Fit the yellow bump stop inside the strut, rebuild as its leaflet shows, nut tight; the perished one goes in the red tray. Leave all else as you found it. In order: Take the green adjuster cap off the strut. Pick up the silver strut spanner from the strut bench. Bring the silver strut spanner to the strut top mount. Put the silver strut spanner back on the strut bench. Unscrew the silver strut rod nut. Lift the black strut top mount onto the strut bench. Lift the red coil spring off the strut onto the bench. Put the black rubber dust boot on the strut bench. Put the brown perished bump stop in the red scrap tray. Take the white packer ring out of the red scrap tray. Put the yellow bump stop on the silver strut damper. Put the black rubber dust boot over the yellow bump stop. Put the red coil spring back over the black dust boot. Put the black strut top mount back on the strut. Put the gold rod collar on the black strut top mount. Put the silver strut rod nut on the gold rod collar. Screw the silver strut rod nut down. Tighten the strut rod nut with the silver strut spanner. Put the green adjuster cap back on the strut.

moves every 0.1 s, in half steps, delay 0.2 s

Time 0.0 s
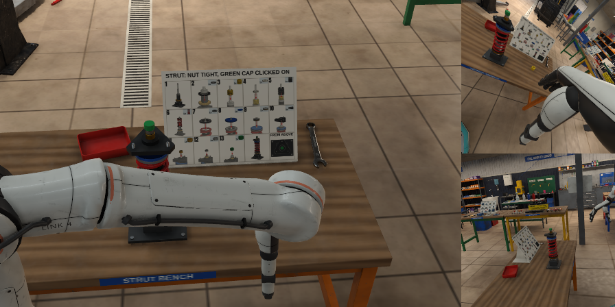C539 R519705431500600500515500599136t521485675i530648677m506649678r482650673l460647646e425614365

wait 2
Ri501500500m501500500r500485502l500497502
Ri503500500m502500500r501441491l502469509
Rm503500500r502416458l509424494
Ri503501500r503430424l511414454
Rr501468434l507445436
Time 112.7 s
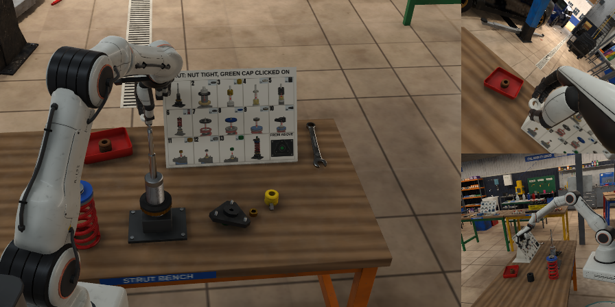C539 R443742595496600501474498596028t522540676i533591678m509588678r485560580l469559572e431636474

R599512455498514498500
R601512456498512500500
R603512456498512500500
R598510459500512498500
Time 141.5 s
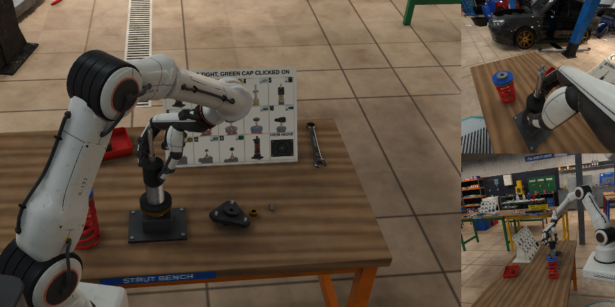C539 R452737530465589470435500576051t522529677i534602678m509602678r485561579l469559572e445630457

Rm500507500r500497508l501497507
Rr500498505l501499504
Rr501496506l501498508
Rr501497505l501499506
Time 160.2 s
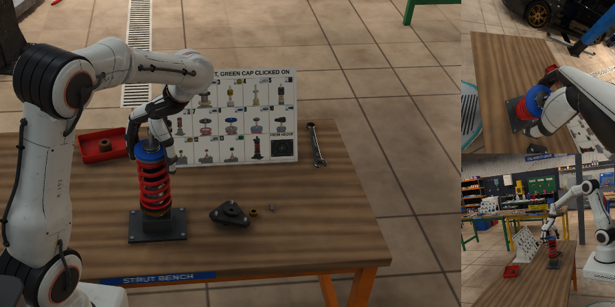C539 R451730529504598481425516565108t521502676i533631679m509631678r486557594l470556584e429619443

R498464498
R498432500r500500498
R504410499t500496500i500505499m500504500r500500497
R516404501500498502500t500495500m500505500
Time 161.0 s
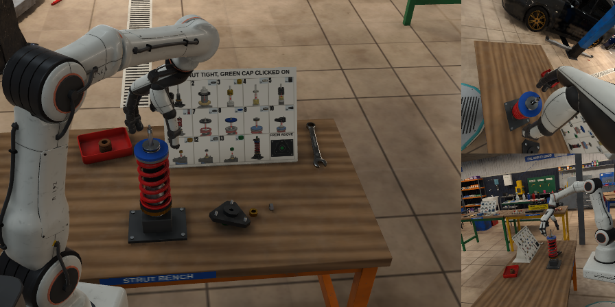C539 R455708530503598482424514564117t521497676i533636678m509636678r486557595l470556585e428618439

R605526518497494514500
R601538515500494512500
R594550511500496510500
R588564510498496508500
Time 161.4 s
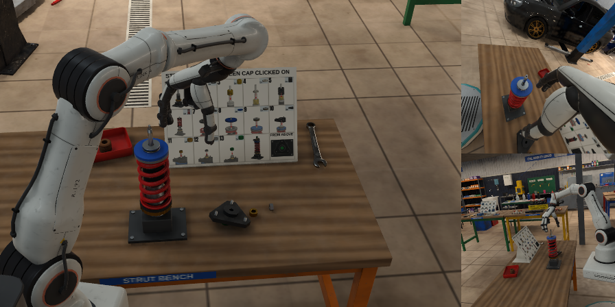C539 R476708534494598481421506561118t521497676i533636678m509636678r486557595l470556585e444627452

R576578510498496508500
R564588507501496506500
R554594505501498504500
R542594507502498502500
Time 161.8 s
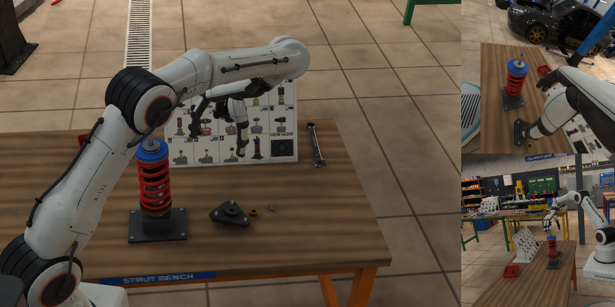C539 R494721537486597480419500558118t521497676i533636678m509636678r486557595l470556585e461642463

R533600507502498502500
R523600505
R516600501500498500500
R510598502
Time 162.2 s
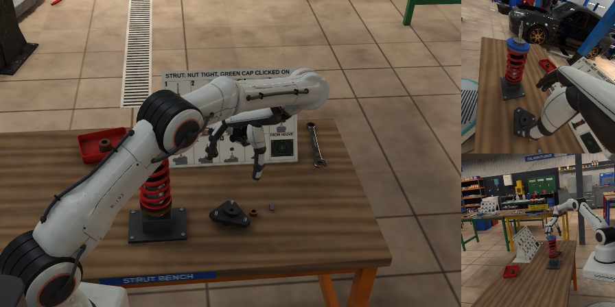C539 R504742538482596480418496557118t521497676i533636678m509636678r486557595l470556585e471659469

R507588504502500498500
R504566501
R500544498
R498520498
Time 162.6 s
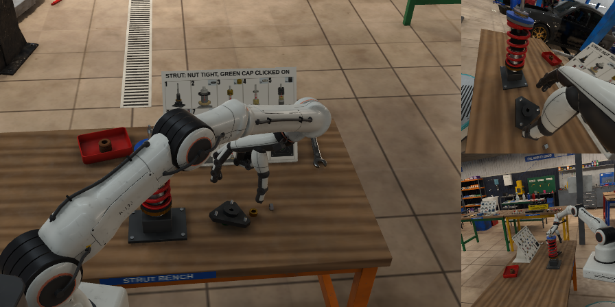C539 R507762539481596479417496556118t521497676i533636678m509636678r486557595l470556585e476671473

R498504500
hold
hold
R495514493t500502501r500500499
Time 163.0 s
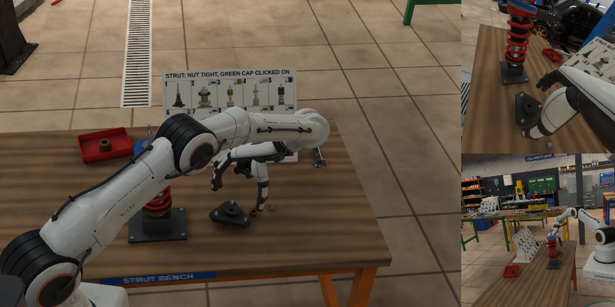C539 R507768539482596480418496556118t521497676i533636678m509636678r486557595l470556585e477673473

R492530490t500501500i500499500m500499500
R490550488502500500500t500501500
R488558487
R488554487502500500500
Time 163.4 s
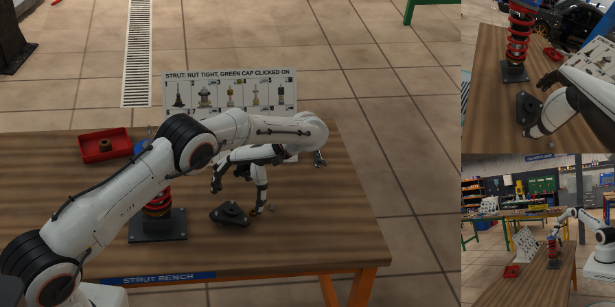C539 R506772538482596480418496556117t521498677i533636678m509636678r486557594l470556585e477674473

R491538492
R495520493
hold
hold
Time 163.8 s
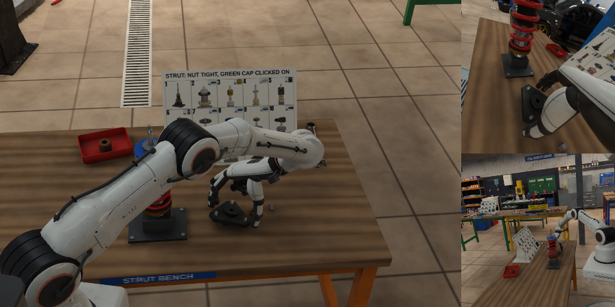C539 R504783536481596481418495556116t521498677i533635678m509635678r486557594l470556585e478677473

R498496500t500503500i500498500m500497500
Rt500505500i500496500m500495500
Rt500505500m500495500
Rt500505500i500496500m500495500
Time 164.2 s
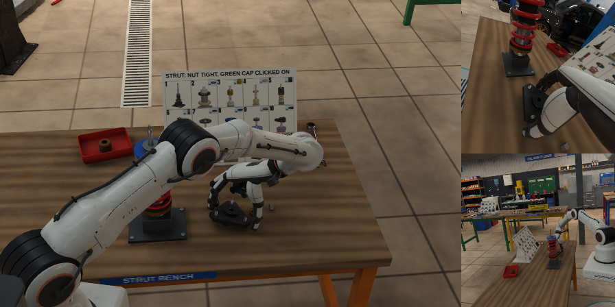C539 R504784536481596481418495556115t521499677i533634678m509635678r486557594l470556585e478677473

Rt500505500i500496500m500495500
Rt500505500i500496500m500495500
Rt500505500i500496500m500495500
Rt499500500i500496500m500501500
Rt500506500i500498500m500498499
Rt501519500i500493500m500492499r500501496l501500497
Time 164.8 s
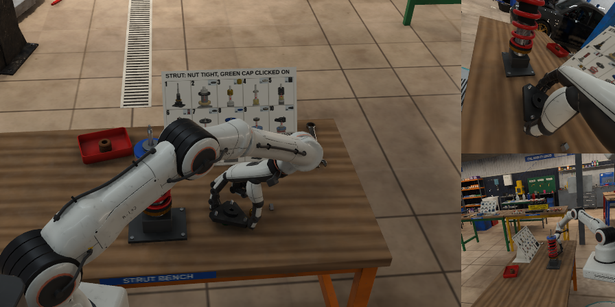C539 R504784536481596481418495556099t522506677i533627678m509627678r486557594l470556585e478676473

Rt502531498i499488500m500485498r500500496l501501496
Rt502533497i499485500m500484498r500500496
Rt502534497i499483500m500482498r500500496l501501496
Rr500500496
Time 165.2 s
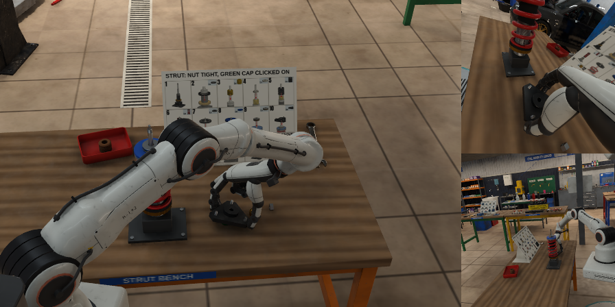C539 R504784536481596481418495556097t522508677i533627678m509627678r486557591l470556582e478676473

Rr500501496l501501497
Rr500501496l500501497
hold
R498494500r500501496l500501497
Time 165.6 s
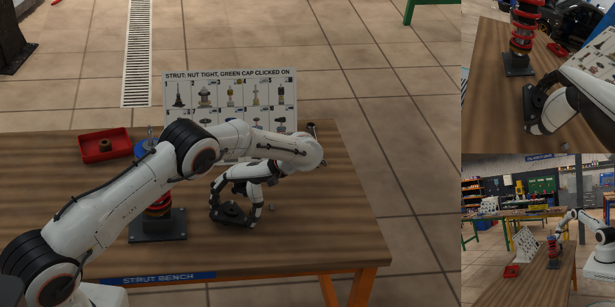C539 R504784536481596481418495556096t522509677i533626678m509626678r486557586l470557578e478677473

R498480498
R498458498r500501497l500501497
R498426498r499502498
R496402497
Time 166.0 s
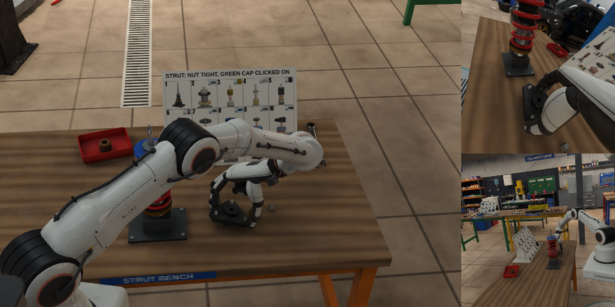C539 R504783536481596481418495556096t522509677i533626678m509626678r486558582l469559574e478676473

R495388497
R490388498r500502499
R486386499500500500500
R480386496500498500500
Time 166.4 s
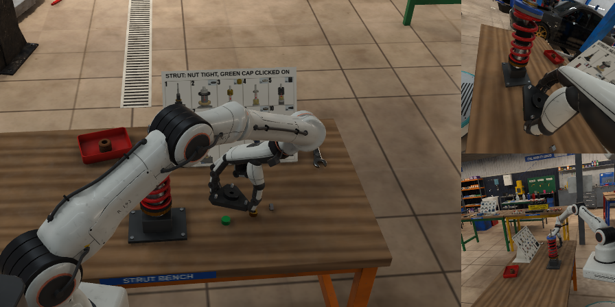C539 R504764536482597482418495556096t522509677i533626678m509626678r485560580l469559572e474664470

R475388495502498500500
R471386492502496498500
R465390491502496498500
R458392493502496498500
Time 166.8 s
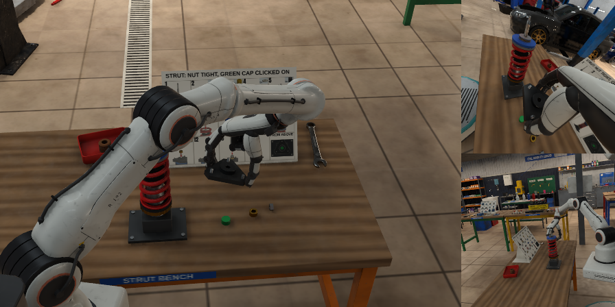C539 R500741535483597484417495556096t522509677i533626678m509626678r486561580l469559572e468651466

R451396492503496496500
R441400488505494497500
R433404486505494497500
R429408487505494495500
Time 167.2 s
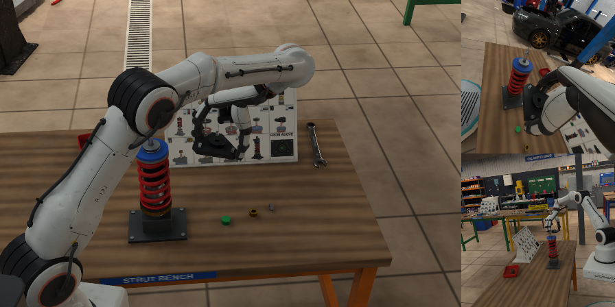C539 R492718534487598486415496553096t522509677i533626678m509626678r486561580l469559572e458638460

R421412488508492493500
R413416486508492493500
R405424484509492494500
R405438486509492494500
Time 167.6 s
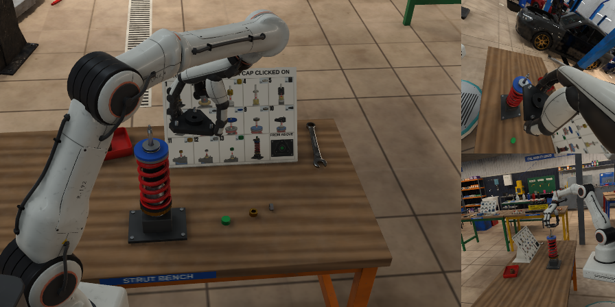C539 R478699532493599491413498548096t522509677i533626678m509626678r486561580l469559572e444626450

R413480484507492495500
R430524485507492497500
R457544489504496499500
R485540493
